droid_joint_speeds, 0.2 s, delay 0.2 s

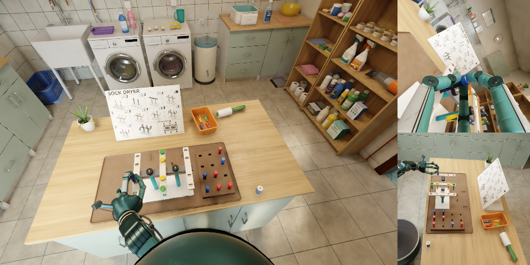R joints -55 -14 118 -7 -39 76, 408 286 1110, 97 23 -10, 25 -82 51, 12, tips 0 -14 151, 13 7 151, -12 7 151. Torso joints 842. Base. Head 5 49. Camera 107 5 1735, 66 5 -75, 8 -100 0

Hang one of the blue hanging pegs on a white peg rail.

[-0.01, -0.02, -0.04, -0.02, 0.05, 0.02, 1.00, 0.000, -0.035, 0.030, 0.043, 0.024, 0.044, -0.044, 0.020, 0.045, 0.001, 0.000, 0.000, 0.00, 0.00, 0.00]
